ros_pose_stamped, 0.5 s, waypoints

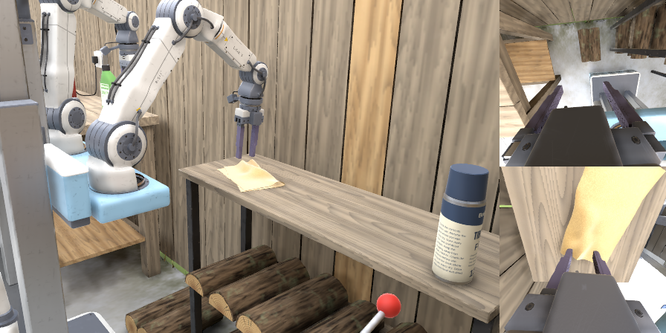R 712 -117 50, -5 7 -100, -100 3 5, 40. L 570 339 184, 0 0 -100, 0 -100 0, 80. Camera -115 -1121 421, 61 73 -30, 77 -64 1
right_pose: {position: {x: 0.7118, y: -0.1174, z: 0.0500}, orientation: {x: -0.696, y: 0.716, z: 0.044, w: 0.006}}
right_gripper: {position: 0.0398}
left_pose: {position: {x: 0.5704, y: 0.3390, z: 0.1838}, orientation: {x: 1.000, y: 0.000, z: 0.000, w: 0.000}}
left_gripper: {position: 0.0800}

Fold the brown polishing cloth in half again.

right_pose: {position: {x: 0.7108, y: -0.1114, z: 0.0241}, orientation: {x: -0.618, y: 0.786, z: 0.002, w: -0.004}}
